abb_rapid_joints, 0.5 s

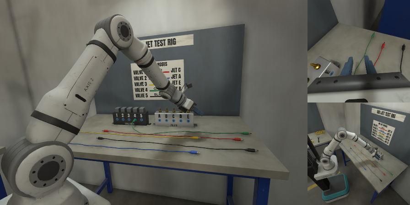R joints 5 35 98 93 -29 -68, 741 -174 126, 57 -55 -61, -69 -72 0, 32. Torso joints 430. Base. Camera -58 -398 370, 82 53 -21, 53 -85 -6
MoveAbsJ [5.4,34.7,98.3,92.9,-29.4,-67.6], vmax, fine, tool0;
g_MoveTo 32.0;
Set_torso [430.0];
Set_base [0.0,0.0,0.0];

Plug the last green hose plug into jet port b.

MoveAbsJ [14.1,49.1,72.9,112.5,-37.8,-85.0], vmax, fine, tool0;
